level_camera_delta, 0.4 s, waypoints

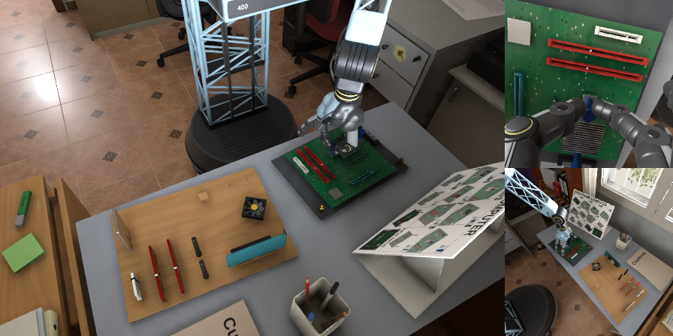R 222 732 642, -1 100 -1, -64 0 77, 5, tips 0 -15 174, 30 95 176, 0 13 177, -30 95 176. Camera 1552, -1 79 61, 100 1 0

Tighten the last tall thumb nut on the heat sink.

R505500505500506499495t500519491i500500500m500469483r500500500
